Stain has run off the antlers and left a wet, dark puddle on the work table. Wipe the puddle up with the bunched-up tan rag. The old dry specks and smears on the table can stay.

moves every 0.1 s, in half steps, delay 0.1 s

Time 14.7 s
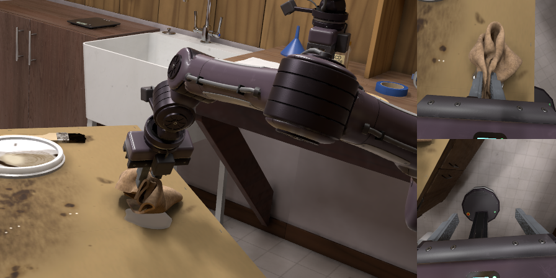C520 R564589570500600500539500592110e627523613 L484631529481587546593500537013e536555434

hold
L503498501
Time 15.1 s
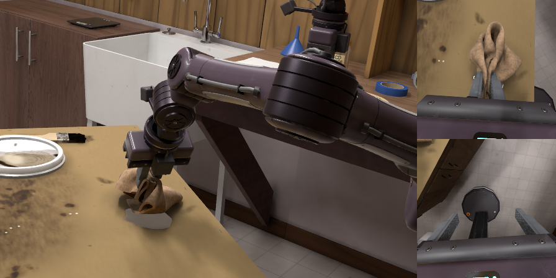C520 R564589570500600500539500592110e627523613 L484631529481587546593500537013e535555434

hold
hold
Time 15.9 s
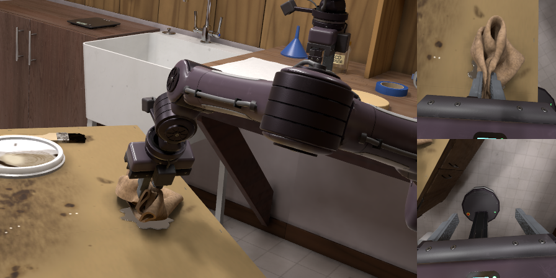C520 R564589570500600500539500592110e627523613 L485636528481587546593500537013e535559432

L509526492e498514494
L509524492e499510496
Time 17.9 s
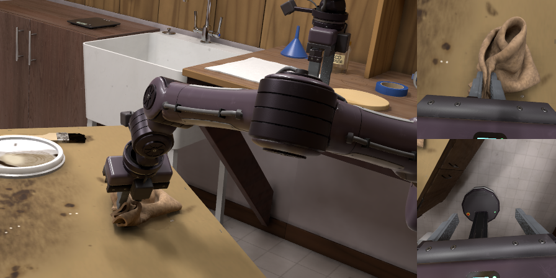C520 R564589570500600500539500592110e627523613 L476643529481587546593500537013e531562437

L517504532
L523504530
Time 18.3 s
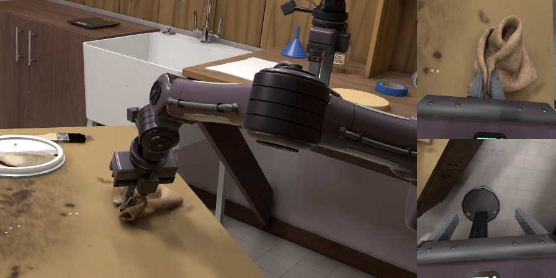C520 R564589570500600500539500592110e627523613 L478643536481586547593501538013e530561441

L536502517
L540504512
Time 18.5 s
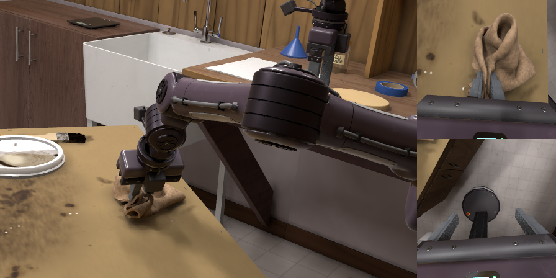C520 R564589570500600500539500592110e627523613 L481643538481586547593501538013e530561442

L539504504
L539504500
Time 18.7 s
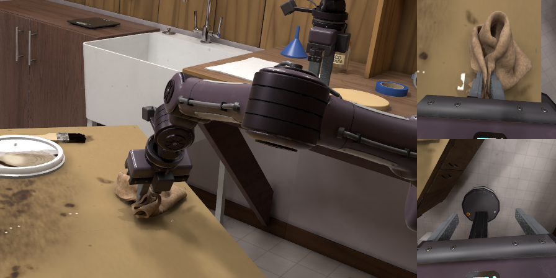C520 R564589570500600500539500592110e627523613 L485643539480586547593501538013e530561441

L537502494e504494495
L536502489
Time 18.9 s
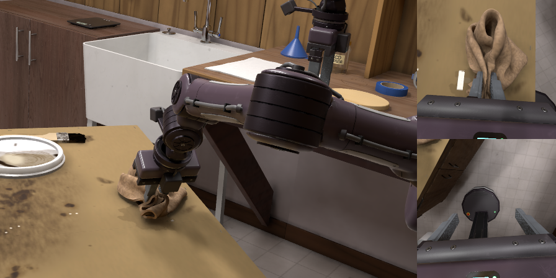C520 R564589570500600500539500592110e627523613 L488643539480586547593501538013e530561440

L532504483
L527502476
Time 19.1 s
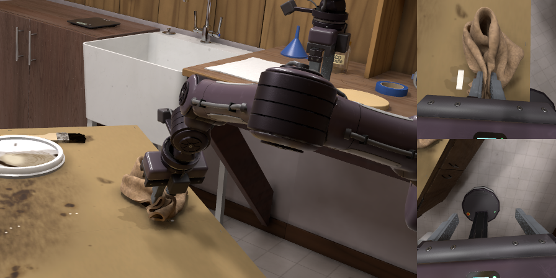C520 R564589570500600500539500592110e627523613 L492643538480586547593501537013e531560438

L526502470
L521504466
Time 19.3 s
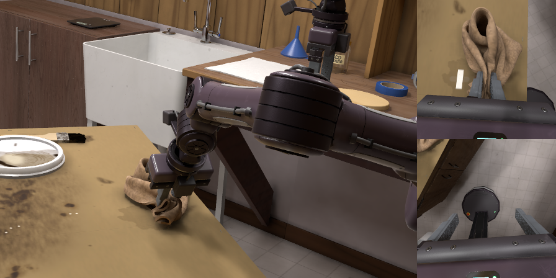C520 R564589570500600500539500592110e627523613 L494643535481586547593501537013e532561435

L514504464
L507502464
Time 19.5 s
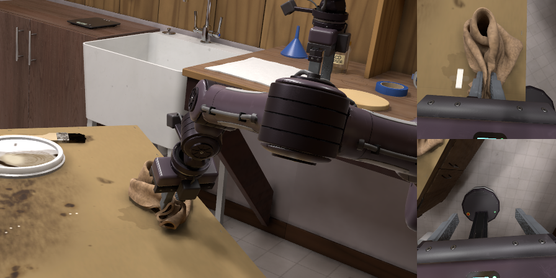C520 R564589570500600500539500592110e627523613 L496643532481586547593500537013e534561432

L499504464
L495504465
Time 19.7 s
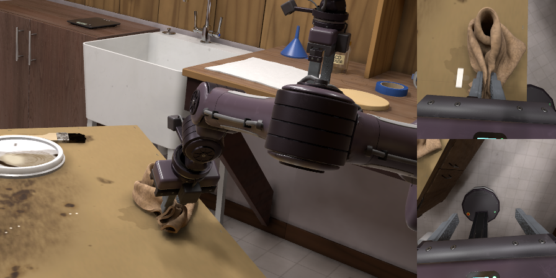C520 R564589570500600500539500592110e627523613 L496643528481586547593500537013e536562428

L489504466
L483504468
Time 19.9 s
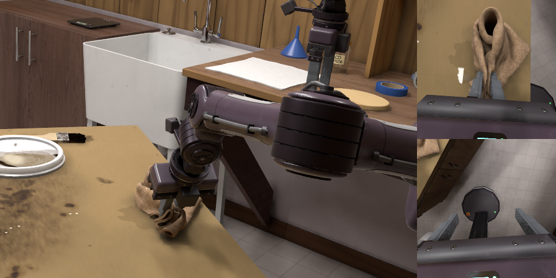C520 R564589570500600500539500592110e627523613 L495643525481586547593500537013e537563426

L479504473e504498495
L475504478
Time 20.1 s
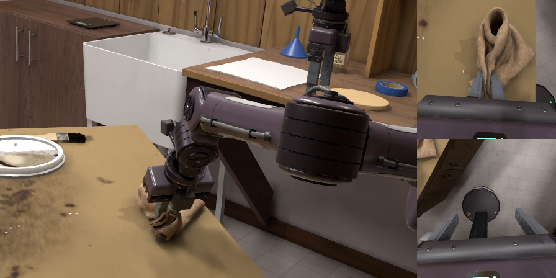C520 R564589570500600500539500592110e627523613 L493643522481586547593500537013e538564424

L471504483
L468504488
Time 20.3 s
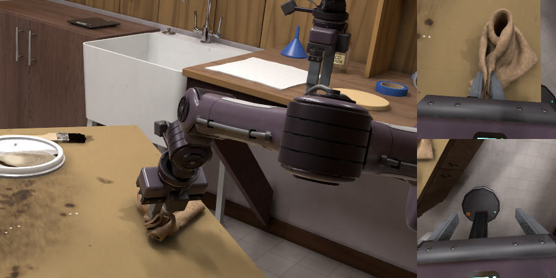C520 R565589570500600500539500592110e627523613 L491643520482586547593500537013e539564423

L468504495
L467504501
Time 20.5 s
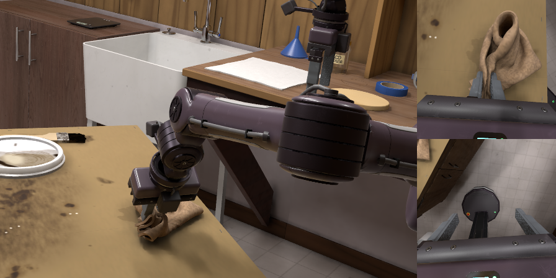C520 R565589570500600500539500592110e627523613 L487643519482586547593500537013e538564424

L467504508
L470504513
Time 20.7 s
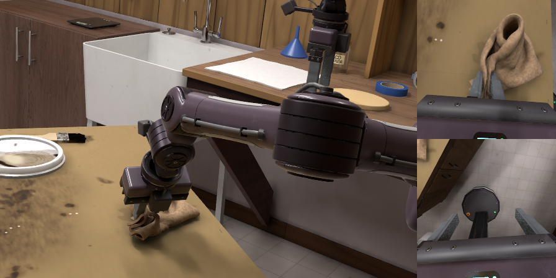C520 R564589570500600500539500592110e627523613 L483643519482586547593500537013e537564425

L474502518
L477502523
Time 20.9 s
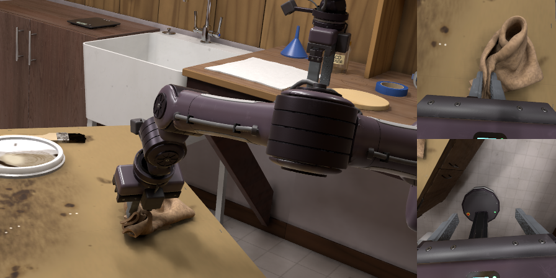C520 R564589570500600500539500592110e627523613 L480643521482586547593500537013e536563428

L482504530
L487504533e484492537
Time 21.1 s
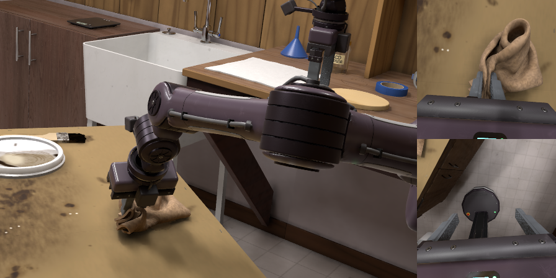C520 R564589570500600500539500592110e627523613 L478643523482587547593500537013e534563431

L495502535
L501500536
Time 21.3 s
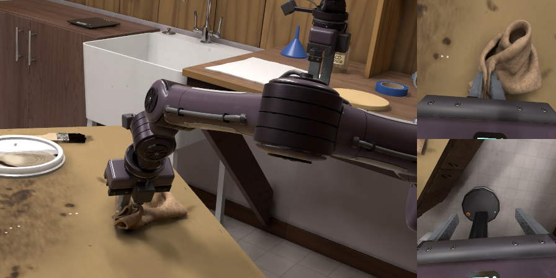C520 R564589570500600500539500592110e627523613 L476643526481587547593500537013e533562434

L509502535
L515502533
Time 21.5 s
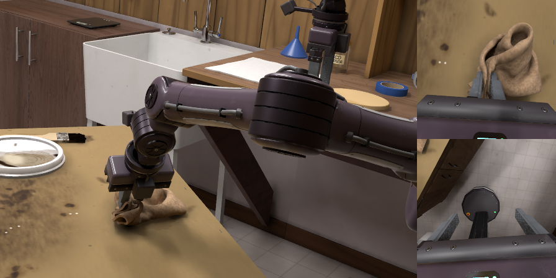C520 R564589570500600500539500592110e627523613 L476643530481587546593500537013e531562437

L523502530
L528502527
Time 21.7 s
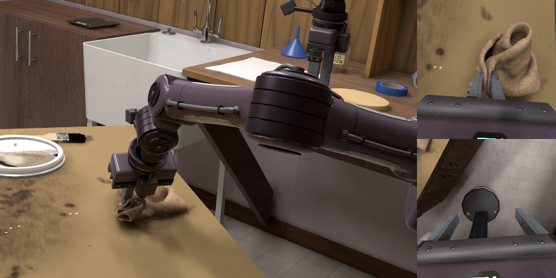C520 R564589570500600500539500592110e627523613 L478643533481586546593500537013e531562439

L532502522
L536502517
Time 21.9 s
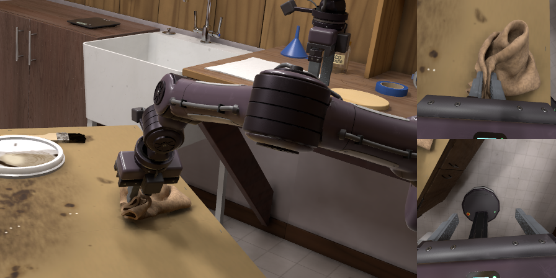C520 R564589570500600500539500592110e627523613 L480643536481586546593501537013e530562440

L539502507
L539502500
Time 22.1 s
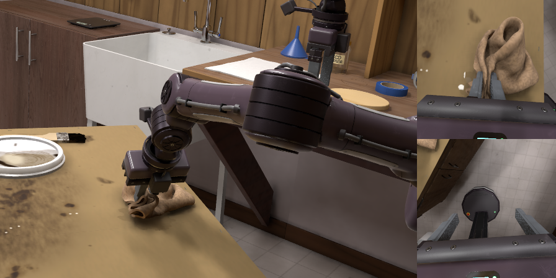C520 R564589570500600500539500592110e627523613 L484643537480586547593501537013e530562441

L538502491e504496492
L536502485
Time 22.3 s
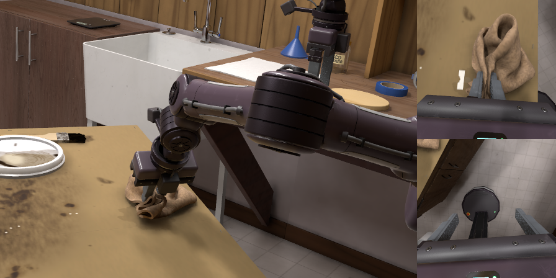C520 R564589570500600500539500592110e627523613 L487643537480586547593501537013e531562439

L530502480
L523502474
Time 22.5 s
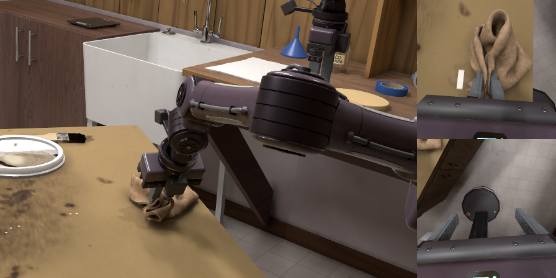C520 R564589570500600500539500592110e627523613 L491643536481586547593501537013e532561437

L516502467
L509504464
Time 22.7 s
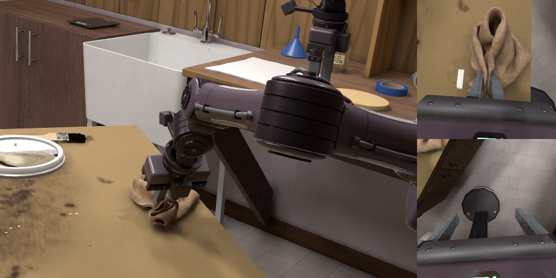C520 R564589570500600500539500592110e627523613 L493643533481586547593500537013e533561434

L499504464
L492504467
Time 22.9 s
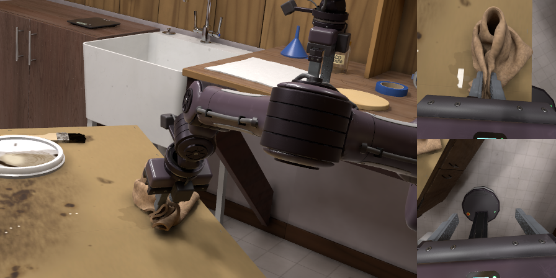C520 R564589570500600500539500592110e627523613 L493643529481586547593500537013e535562430

L482504471
L474504477
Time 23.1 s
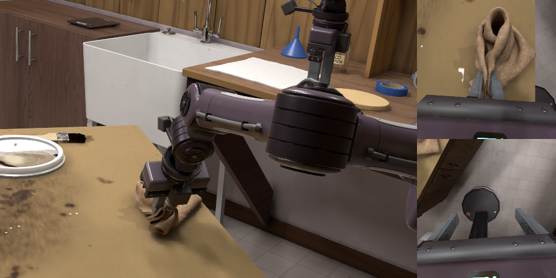C520 R565589570500600500539500592110e627523613 L492643526481586547593500537013e536563428

L469504487
L469504497e490492521
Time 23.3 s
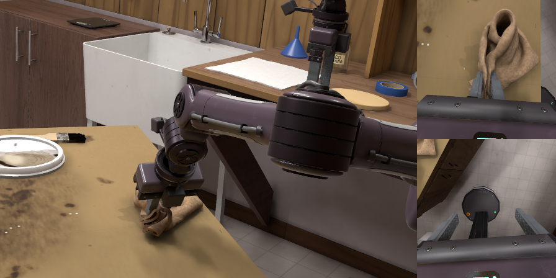C520 R564589570500600500539500592110e627523613 L489643524481586547593500537013e536564427

L472502509
L475500520
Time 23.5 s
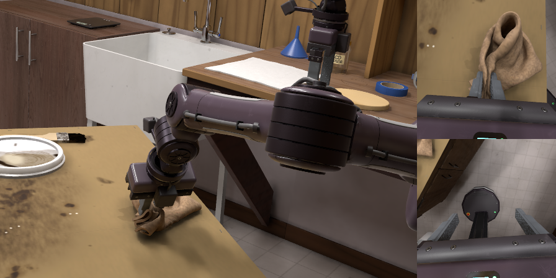C520 R564589570500600500539500592110e627523613 L486643524482586547593500537013e536563428

L485502527
L497504531
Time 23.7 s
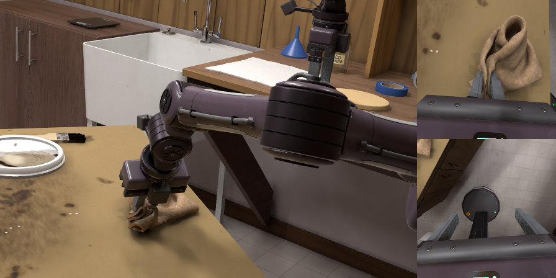C520 R564589570500600500539500592110e627523613 L483643526482586547593500537013e534562431

L511502526
L522500521
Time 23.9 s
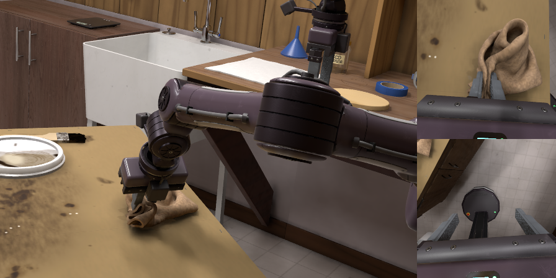C520 R564589570500600500539500592110e627523613 L483643529481587546593500537013e533562434

L519502514
hold
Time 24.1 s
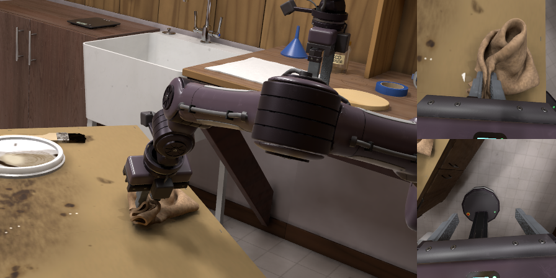C520 R564589570500600500539500592110e627523613 L485643531481586547593501537013e532562435

hold
L507502503
